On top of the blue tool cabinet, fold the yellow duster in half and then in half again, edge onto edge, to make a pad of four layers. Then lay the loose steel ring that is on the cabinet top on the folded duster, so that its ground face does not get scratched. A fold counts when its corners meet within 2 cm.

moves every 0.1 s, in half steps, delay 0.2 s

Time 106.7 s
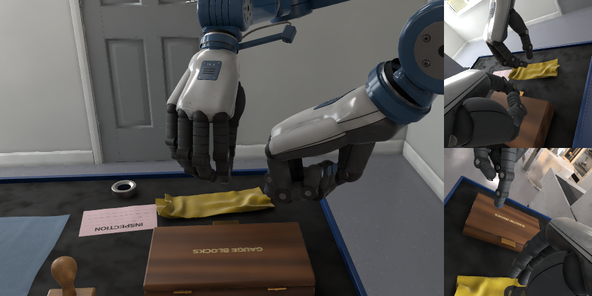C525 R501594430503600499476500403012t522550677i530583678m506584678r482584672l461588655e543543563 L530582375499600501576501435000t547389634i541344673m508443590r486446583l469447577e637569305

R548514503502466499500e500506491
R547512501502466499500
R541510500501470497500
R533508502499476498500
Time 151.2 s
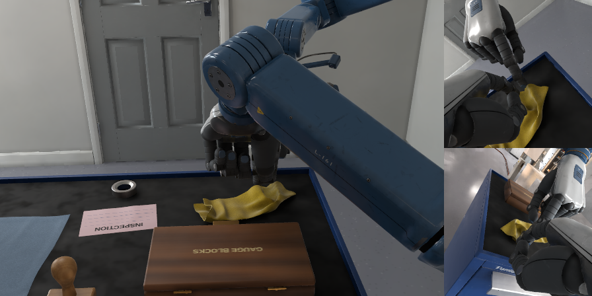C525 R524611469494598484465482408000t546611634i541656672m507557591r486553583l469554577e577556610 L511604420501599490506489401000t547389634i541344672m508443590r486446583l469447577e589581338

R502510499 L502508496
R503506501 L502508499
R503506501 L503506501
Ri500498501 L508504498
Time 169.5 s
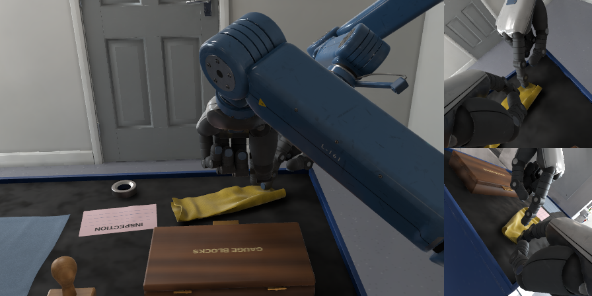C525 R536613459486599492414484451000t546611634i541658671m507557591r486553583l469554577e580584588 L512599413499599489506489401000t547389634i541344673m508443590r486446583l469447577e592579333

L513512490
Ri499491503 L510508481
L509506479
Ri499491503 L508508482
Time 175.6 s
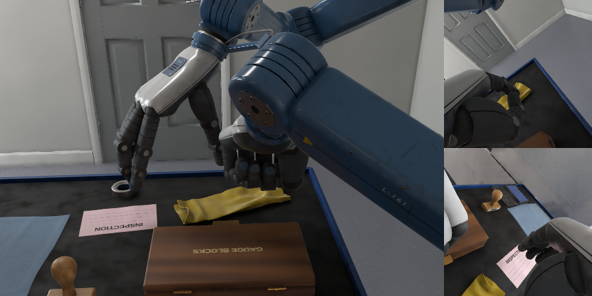C525 R481592429503600496412500452136t522486676i530648677m506647678r482649673l463637651e547562546 L518597401500600503505503400000t547389634i541344673m508443590r486446583l469447577e604579323

Rl498509496
hold
hold
hold
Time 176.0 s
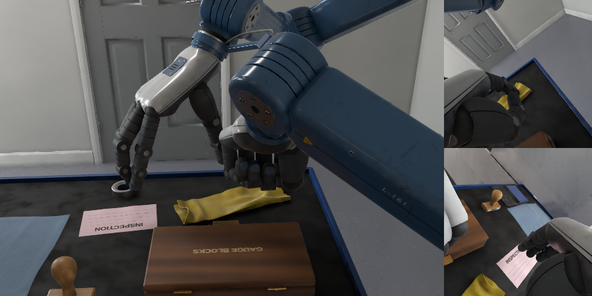C525 R481592429503600496412500452136t522485675i530648677m506649678r482650673l461645647e547562546 L518597401500600503505503400000t547389634i541344673m508443590r486446583l469447577e604579323

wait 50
R503504501500502500500t499509501i500494501m500496500r500496500l500497502 L503506505
R504508500502502499500t499512501i500490501m500493500r500493500l500494503 L504514507
R505512497501502497500t500513501i500489500m500490500r500491500l500492504 L505520509
R505512497501502497500t500511500i500490500m500490500r500490500l500493503 L504518507
R505512497502502499500t500506500i500491500m500490500r500490500l500494503 L504516507
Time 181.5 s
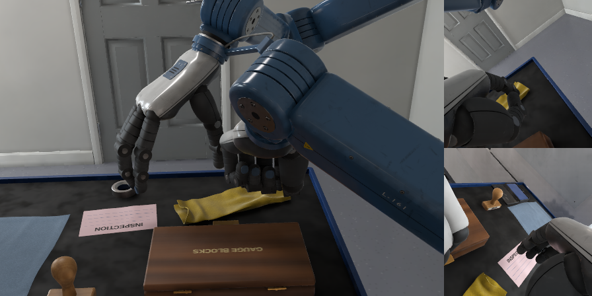C525 R481593428504600496412501453121t521497676i530637678m506642678r482643673l461639650e547563545 L519600402500600503505503400000t547389634i541344673m508443590r486446583l469447577e605580324

R505510497502502499500t500505500m500490500r500490500l500494502 L504514507
R506510499i500496500m500495500r500496500 L506508506
R504510500501504497500i500499500m499500500r500496500l500498501
R503510498t500505500i500498500m499500500
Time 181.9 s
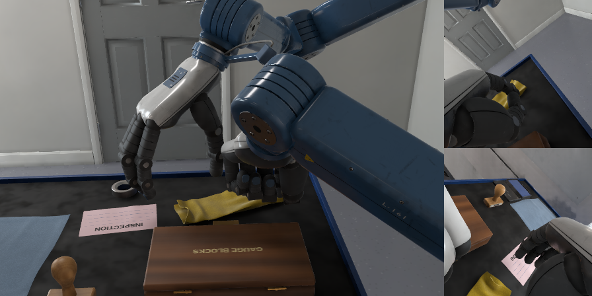C525 R482597427505600497411503455102t522505676i530628678m506630678r482631673l461630653e548564543 L519603403500600503505503400000t547389634i541344673m508443590r486446583l469447577e606581324

R505510497t500501500i500499500m500497500
R505510497502502499500t500499500 L501498502
R504508500
hold
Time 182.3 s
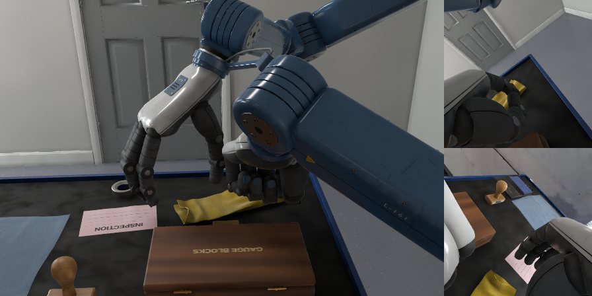C525 R482599426506600498410505457099t521507677i530627678m506628678r482628673l461630654e548565542 L519603403500600503506503400000t547389634i541344673m508443590r486446583l469447577e606581324

hold
R501496502t500502500i500498500m500498500r500499500l500498501
Rt500506500i500495500m500495500r500495500l500495501
Rt500509500i500492500m500492500r500492500l500492501
Rt500510500i500490500m500490500r500490500l500491500
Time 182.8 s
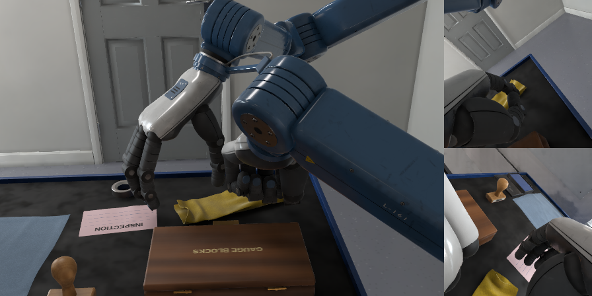C525 R482600426507600498410505457097t521507677i530625678m506626678r482628673l461629654e548565541 L519603403500600503505503400000t547389634i541344673m508443590r486446583l469447577e606581324

Rt500510500i500490500m500490500r500490500l500491500
Rt500510500i500495500m500490500r500490500l500496500
Rt500508500i500496500m500498500l500496500
Rt500498500i500499500m500499500r500499500l500499500
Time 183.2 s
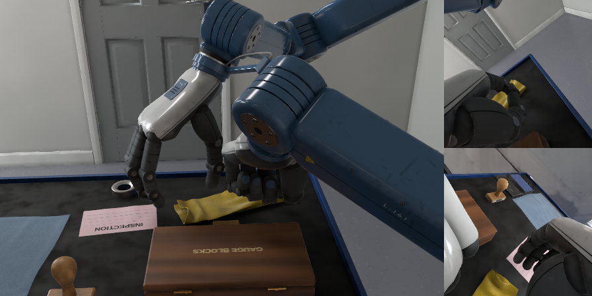C525 R482600426507600498410505457072t522520677i530613678m506613678r482615673l461616655e548565541 L519603403500600503505503400000t547389634i541344673m508443590r486446583l469447577e606581324

Rt500499500i500496500m500498500r500498500l500496500
Rt500503500i500498500m500499500
Rt501518498i500492499m500496499
Rt499500500i500499500m500499500
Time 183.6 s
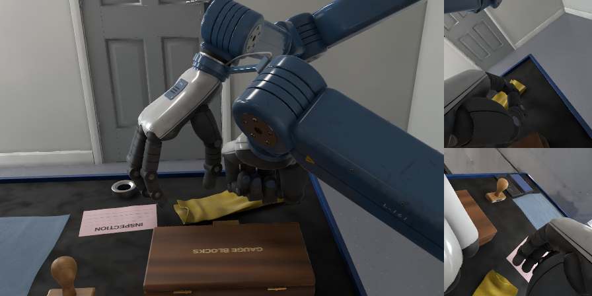C525 R482600426507600498410505457065t522524677i530609678m506610678r482609673l461612655e548565541 L519603403500600503505503400000t547389634i541344673m508443590r486446583l469447577e606581324

Rt500502500i500497500m500498500r500498500l500498500
Rt500512498i500492499m500494499r500494500l500495500
Rt500502500i500497500m500498500r500497500l500498500
Rt500500501i500497501m500496501r500496500l500496500
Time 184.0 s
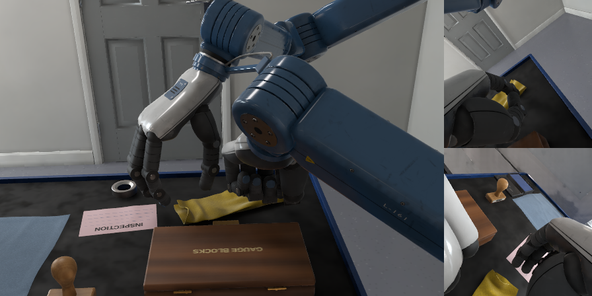C525 R482600426507600498410505457049t522534676i530603677m506606677r482606673l461609655e548565541 L519603403500600503505503400000t547389634i541344673m508443590r486446583l469447577e606581324

Rt500500502i500496501m500495501r500494500l500494500
Rt500507500i500491500m500491500r500491500l500491500
Rt500504500i500494500m500490500r500490500l501490500
Rt500504500i500494500m500495500r500494500l501495500
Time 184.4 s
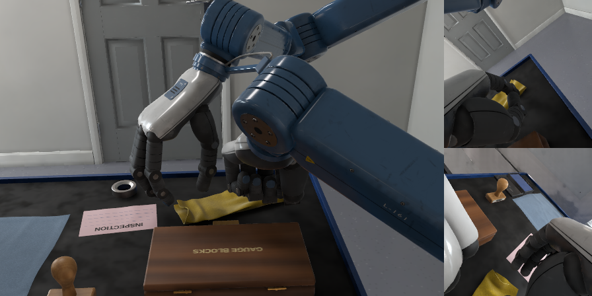C525 R482600426507600498410505457039t522537677i530596678m506599678r482599673l460602655e548565541 L519603403500600503505503400000t547389634i541344673m508443590r486446583l469447577e606581324

Rt500503500i500496500m500495500r500496500l500496500
Rt500502499i500498499m500499499
Rt501515496i500492498m500495499l500498500
Rt499500500i500499500m500499500
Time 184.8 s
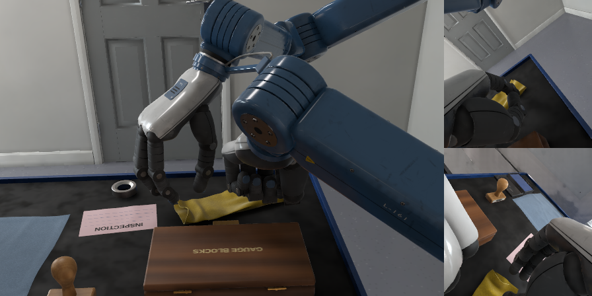C525 R482600426507600498410505457028t522542676i530590678m506592678r482592673l461595655e548565541 L519603403500600503505503400000t547389634i541344673m508443590r486446583l469447577e606581324

Rt500501500i500499500
Rt499494502i500504501
hold
hold
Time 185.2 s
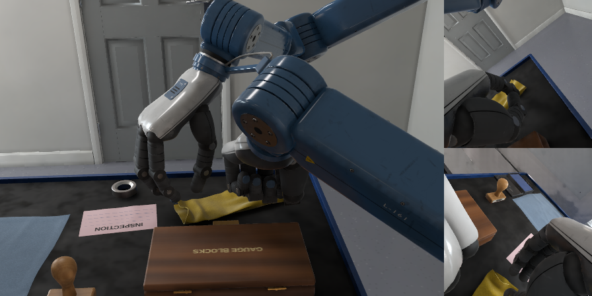C525 R482600426507600498410505457026t521543677i530590678m506590678r482591673l461594655e548565541 L519603403500600503505503400000t547389634i541344673m508443590r486446583l469447577e606581324

hold
hold
R504496502
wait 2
R502498503
hold
R502500503
R501514502
